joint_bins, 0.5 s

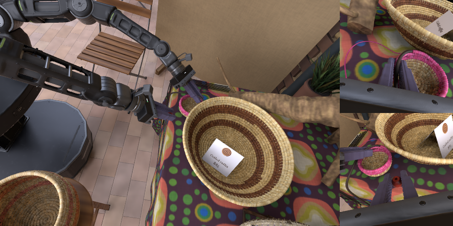R joints -21 40 -14 91 -17 -1 -1, 759 -53 95, 78 26 -58, 36 -93 7, 21. L joints 12 71 31 44 -13 20 -44, 881 90 47, 75 -44 -50, -50 -86 0, 13. Torso joints 373. Camera 711 -438 659, 7 57 -82, 98 11 15

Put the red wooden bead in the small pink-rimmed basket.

137 154 152 85 122 153 118 43 128 128 128 128 128 128 128 24 128
